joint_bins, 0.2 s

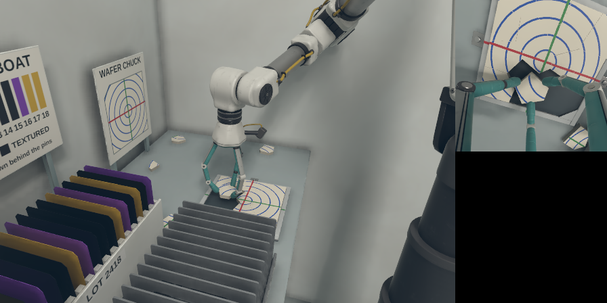R joints -28 62 -12 125 43 -74 -11, 283 -409 834, 1 0 -100, 67 75 0, 43, tips 0 -27 199, 23 15 199, -26 14 199. Torso joints 538. Base. Camera 458 304 1337, -21 -86 -47, -97 23 1

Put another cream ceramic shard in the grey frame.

130 127 127 127 128 127 128 41 128 128 128 128 128 128 128 128 128 128 128 128 128
